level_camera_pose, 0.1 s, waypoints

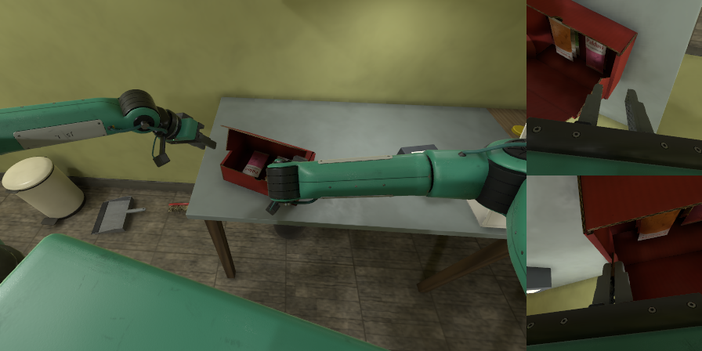R 110 530 439, 32 66 68, -90 -3 44, 3. L -161 484 496, 49 80 34, -86 38 34, 31. Base. Head 18 51. Camera 643, 0 78 62, 100 0 0
R527633360532566568410497544003 L460621374549580534414538534031 B500500500 E500500

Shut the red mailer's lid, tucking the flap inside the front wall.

R527633360532567567411498545005 L457620374556580520418550530028
